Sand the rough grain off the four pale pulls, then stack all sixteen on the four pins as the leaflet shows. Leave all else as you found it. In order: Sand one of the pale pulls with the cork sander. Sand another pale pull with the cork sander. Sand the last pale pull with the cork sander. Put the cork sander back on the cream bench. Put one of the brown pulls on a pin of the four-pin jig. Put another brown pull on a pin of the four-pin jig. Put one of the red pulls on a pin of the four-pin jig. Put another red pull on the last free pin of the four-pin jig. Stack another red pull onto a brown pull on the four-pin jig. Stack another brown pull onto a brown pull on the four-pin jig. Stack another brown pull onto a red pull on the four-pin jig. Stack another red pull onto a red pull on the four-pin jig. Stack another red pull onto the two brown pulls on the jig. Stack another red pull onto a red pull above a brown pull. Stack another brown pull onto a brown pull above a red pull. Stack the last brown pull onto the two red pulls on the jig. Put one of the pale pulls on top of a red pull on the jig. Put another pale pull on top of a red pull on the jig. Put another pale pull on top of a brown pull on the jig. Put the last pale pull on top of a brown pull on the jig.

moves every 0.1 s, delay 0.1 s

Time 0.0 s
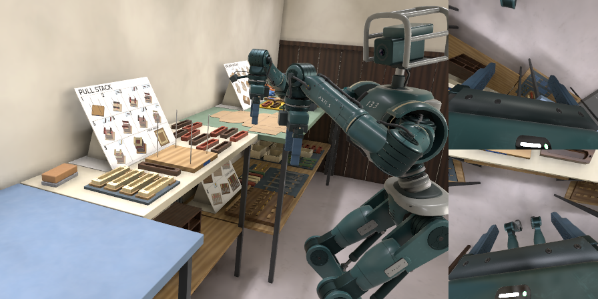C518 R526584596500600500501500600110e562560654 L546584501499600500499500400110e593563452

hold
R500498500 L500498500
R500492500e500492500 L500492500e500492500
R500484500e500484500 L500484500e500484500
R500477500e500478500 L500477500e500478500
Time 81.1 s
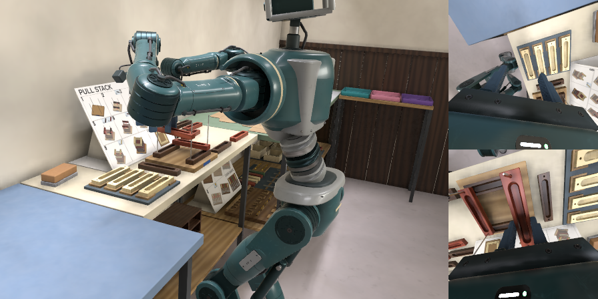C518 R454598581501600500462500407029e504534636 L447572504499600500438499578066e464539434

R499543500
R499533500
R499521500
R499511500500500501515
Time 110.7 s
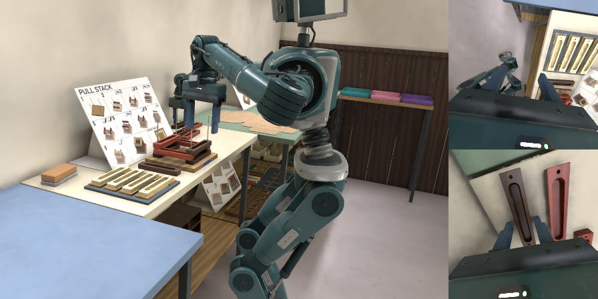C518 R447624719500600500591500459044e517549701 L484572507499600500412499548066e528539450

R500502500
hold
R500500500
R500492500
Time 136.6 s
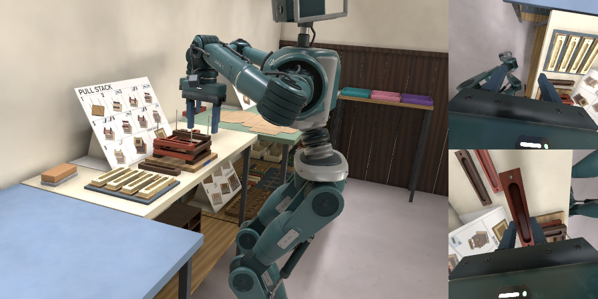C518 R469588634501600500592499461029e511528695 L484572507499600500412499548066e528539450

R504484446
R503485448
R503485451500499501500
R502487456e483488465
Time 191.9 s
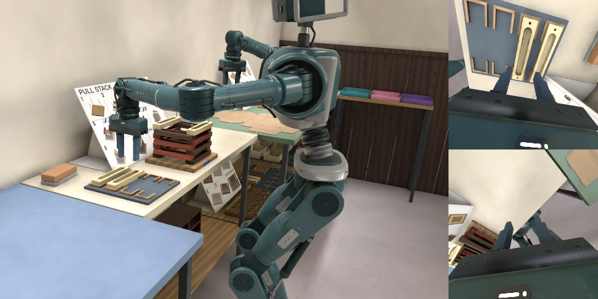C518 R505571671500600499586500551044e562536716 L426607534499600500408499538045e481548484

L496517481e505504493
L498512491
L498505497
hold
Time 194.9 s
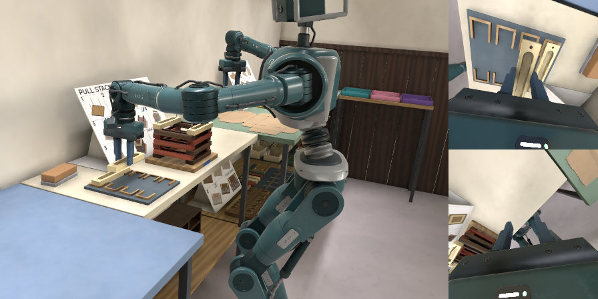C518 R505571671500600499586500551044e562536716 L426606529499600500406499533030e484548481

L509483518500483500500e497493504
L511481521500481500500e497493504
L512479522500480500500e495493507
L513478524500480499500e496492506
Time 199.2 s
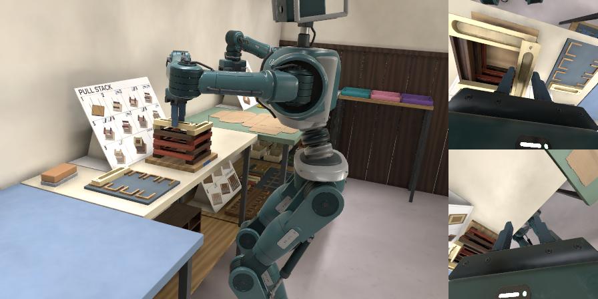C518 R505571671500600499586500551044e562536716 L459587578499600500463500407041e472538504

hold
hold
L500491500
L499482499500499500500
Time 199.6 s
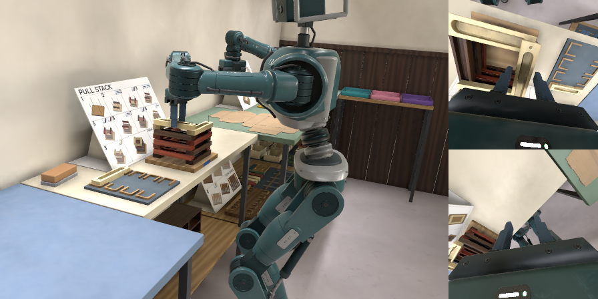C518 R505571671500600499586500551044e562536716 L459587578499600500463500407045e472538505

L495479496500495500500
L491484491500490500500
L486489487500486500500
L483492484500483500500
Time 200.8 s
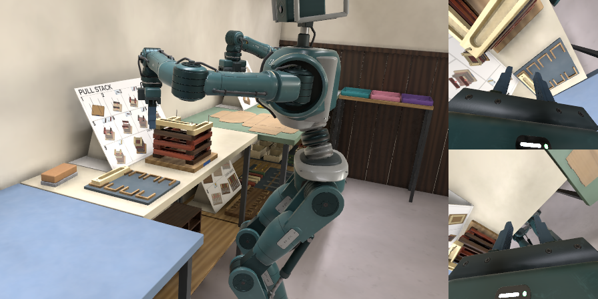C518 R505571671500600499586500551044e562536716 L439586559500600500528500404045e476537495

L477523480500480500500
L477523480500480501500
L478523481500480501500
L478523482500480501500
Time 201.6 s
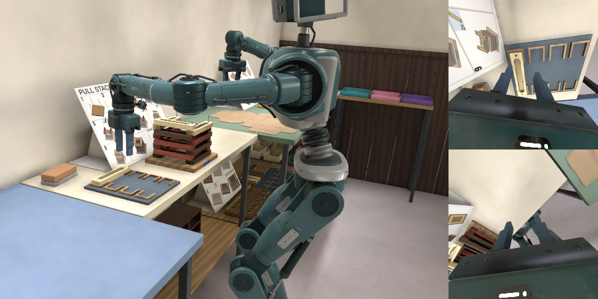C518 R505571671500600499586500551044e562536716 L420605544500600500577500436045e477546493

L486518488500482501500
L488515491500484501500e498505505
L492511495500487500500e498501505
L496507497500491500500
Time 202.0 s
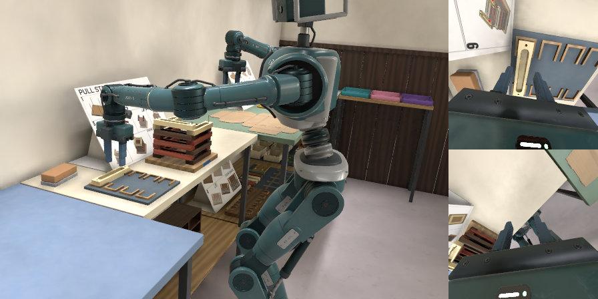C518 R505571671500600499586500551044e562536716 L415612539499600500590501457045e476550495

L499503499
hold
L500500500
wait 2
L500506500
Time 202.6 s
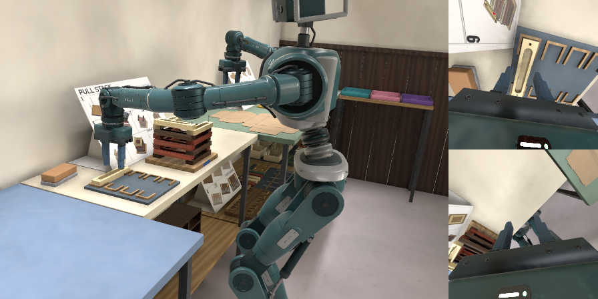C518 R505571671500600499586500551044e562536716 L414613539499600500592501462045e476550496

L501511500
L501514501
L501514501
L500511500
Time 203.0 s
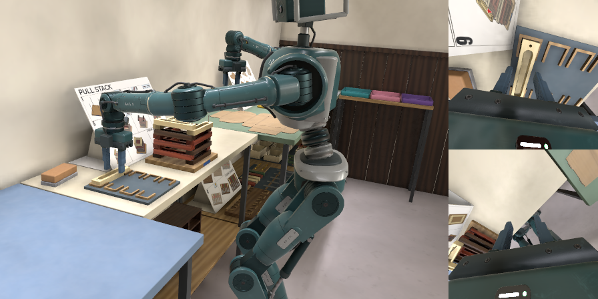C518 R505571671500600499586500551044e562536716 L415618539499600500592501462045e476552496

L500507500500500500475
hold
L500502500
hold
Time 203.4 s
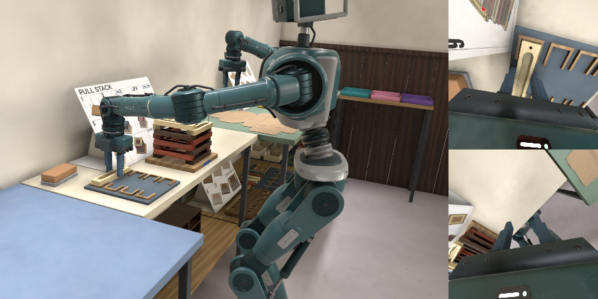C518 R505571671500600499586500551044e562536716 L415620539500600500592500462030e476553497

L500499500
L500491500
L500481500
L500473500
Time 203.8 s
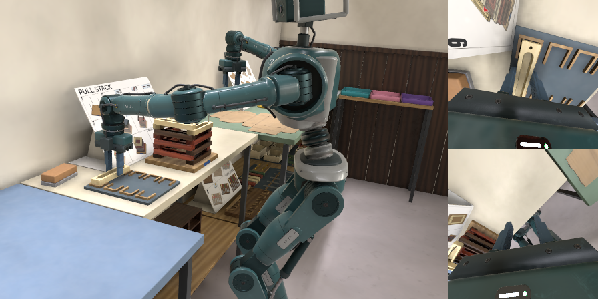C518 R505571671500600499586500551044e562536716 L415618539499600500592501462030e476553497

L500471500
L500477500
L500485500
hold
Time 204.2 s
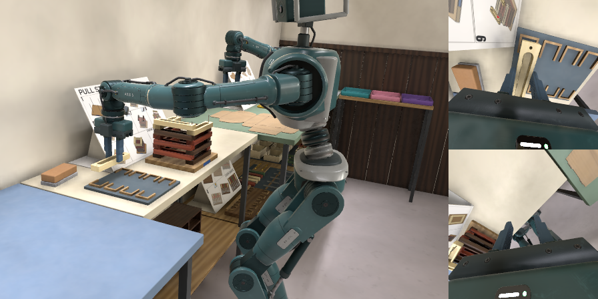C518 R505571671500600499586500551044e562536716 L415608539499600500592501462030e476548495

L500498500
hold
hold
L504494504500505500500
L508488509500511500500
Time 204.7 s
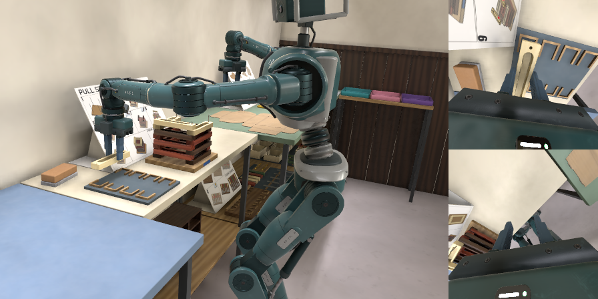C518 R505571671500600499586500551044e562536716 L415607539500600500592500461030e476548495

L512482513500515500500e500490498
L514480516500517500500e500489499
L517477519500519500500e499488500
L519475522500520500500e499487501
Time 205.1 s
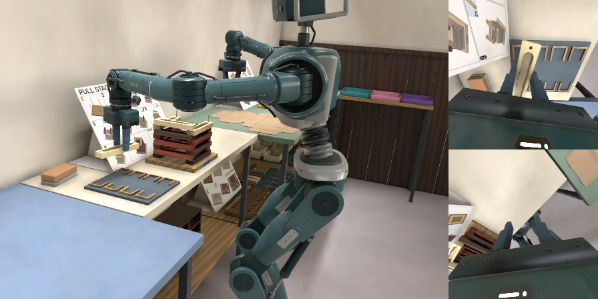C518 R505571671500600499586500551044e562536716 L420599545499600500581501442030e476544494

L520474523500520500500
L521472525500520499500
L522473526500520499500
L523474528500520500500
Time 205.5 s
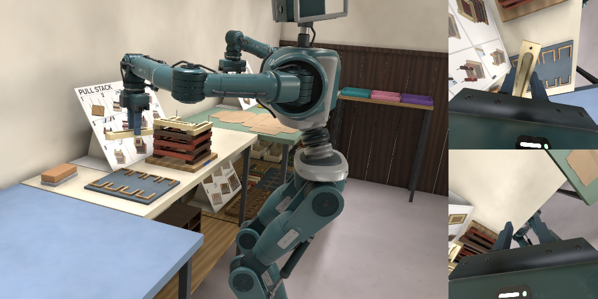C518 R505571671500600499586500551044e562536716 L429588555499600500561501421030e476539495

L524476530500520500500
L525478531500520500500
L526481533500520499500
L527486534500520499500
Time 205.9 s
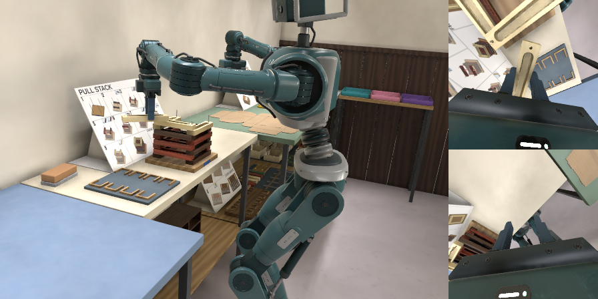C518 R505571671500600499586500551044e562536716 L439578567499600500535501406030e474535500

L527490535500520500500e495490523
L527492536500520500500e495492526
L527495536500519500500e496494526
L526497536500519500500e496499528
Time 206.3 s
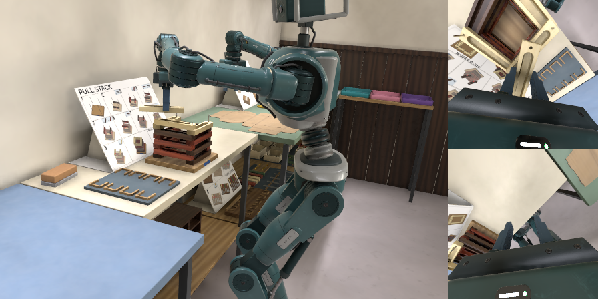C518 R505571671500600499586500551044e562536716 L450574582499600500507500400030e472532510

L525499534500520500500e497499528
L523501532500520500500
L521502528500518500500
L518502524501516500500
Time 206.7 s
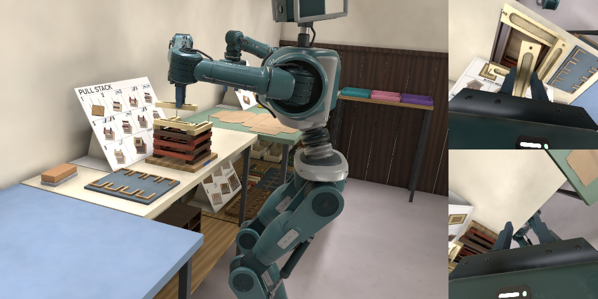C518 R505571671500600499586500551044e562536716 L460574596499600500478499402030e470531522

L513502518501512500500
L509501512500509500500
L505501506
L502500502
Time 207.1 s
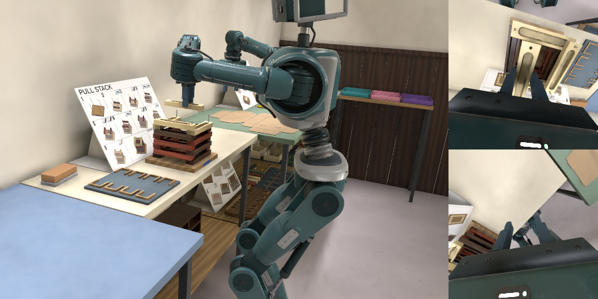C518 R505571671500600499586500551044e562536716 L465575603499600500462500407030e470532529

hold
hold
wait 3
L508501508
L516502515
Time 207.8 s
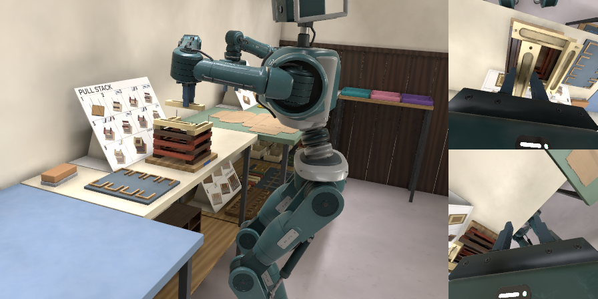C518 R505571671500600499586500551044e562536716 L466575603499600500463500407030e470532529

L518505516500501500500
L513507511
L507508506
L503508502
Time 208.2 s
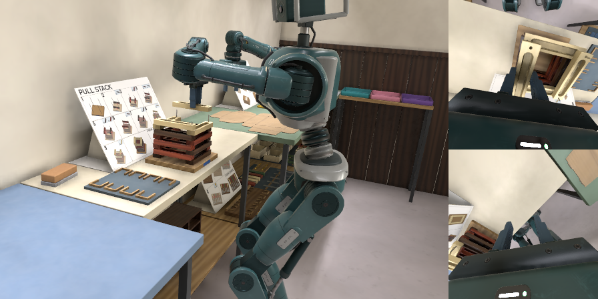C518 R505571671500600499586500551044e562536716 L472577609499600500462500408030e471532535

L500509500
L499510500
L500515500
L500520500e499508498
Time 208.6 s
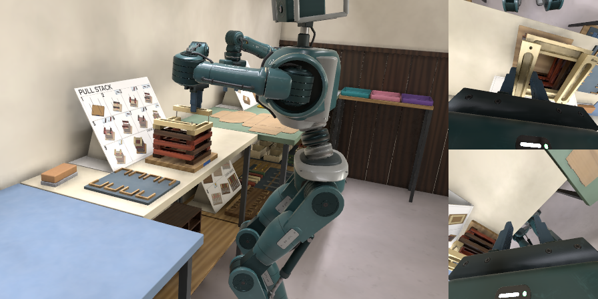C518 R505571671500600499586500551044e562536716 L472581610499600500462500408030e471534535

L500517500e500505499
Re499502500 L500510500500500500515
hold
L499501500
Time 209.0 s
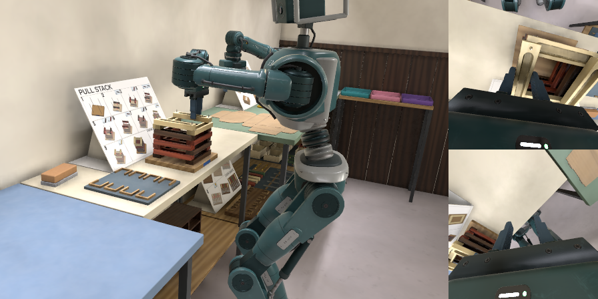C518 R505571671500600499586500551044e562537716 L472587610499600500462500408037e470537535

hold
L500500500
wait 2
L500490500
L500482498
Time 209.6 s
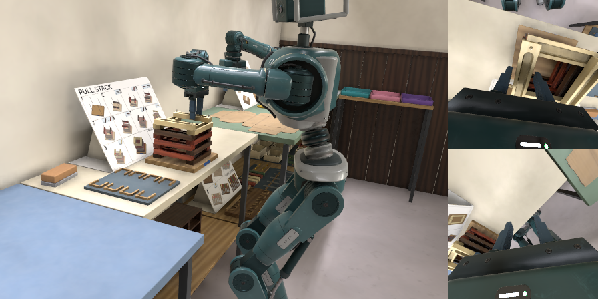C518 R505571671500600499586500551044e562536716 L472587609499600500462500408045e470537535

L501478490
L503481478
L504483467
L505485459
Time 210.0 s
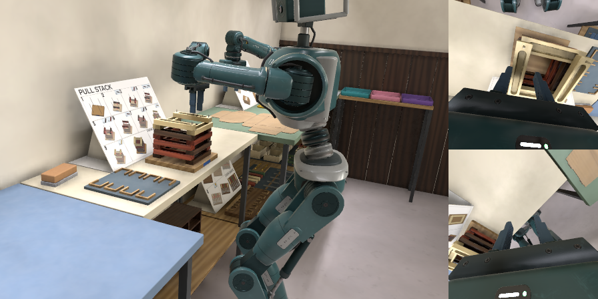C518 R505571671500600499586500551044e562536716 L473579605499600500462500408045e470533530

L505486453
L506488450
L506489446
L506490444
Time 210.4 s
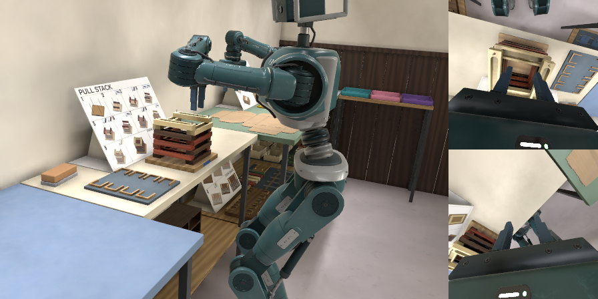C518 R505571671500600499586500551044e562536716 L475573587498600501462500408045e471532512

L506491444
L506491445
L505492447
L505493450
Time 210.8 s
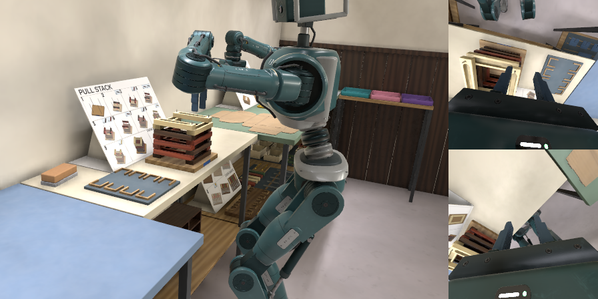C518 R505571671500600499586500551044e562536716 L478569563498600501462500408045e478532490

L505495456
L504495461e527500467
L503496471e522500475
L502498480e516500483
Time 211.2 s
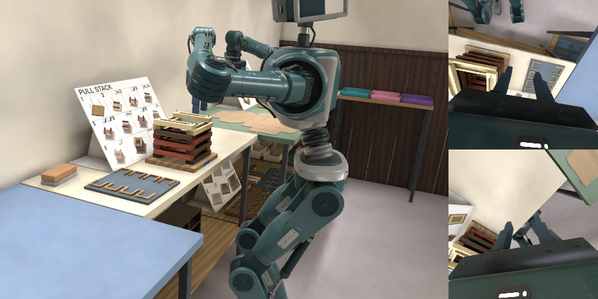C518 R505571671500600499586500551044e562536716 L480567544498600500462500408045e490533473

L501499490
hold
hold
L500500500
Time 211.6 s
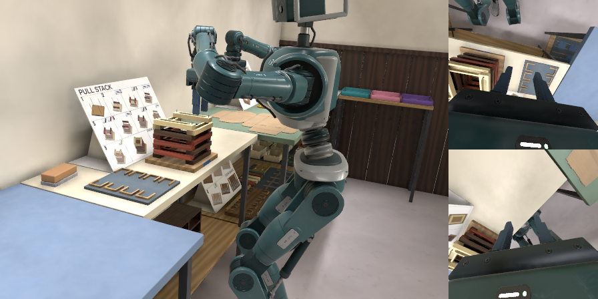C518 R505571671500600499586500551044e562536716 L480566539499600500462500408045e494533468

hold
hold
hold
hold
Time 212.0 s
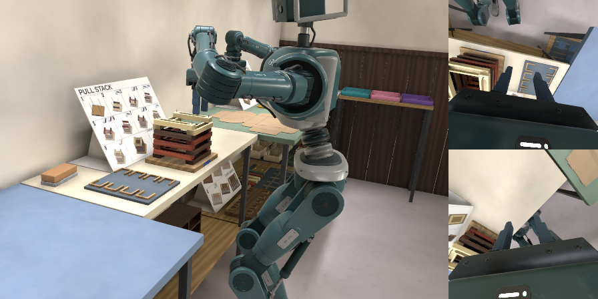C518 R505571671500600499586500551044e562536716 L480566539499600500462499408045e494533469

hold
hold
hold
hold
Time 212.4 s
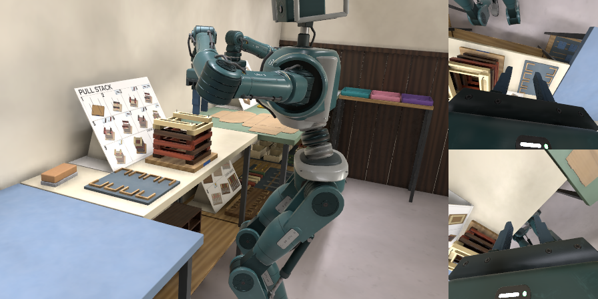C518 R505571671500600499586500551044e562536716 L480566539499600500462499408045e494533469

done
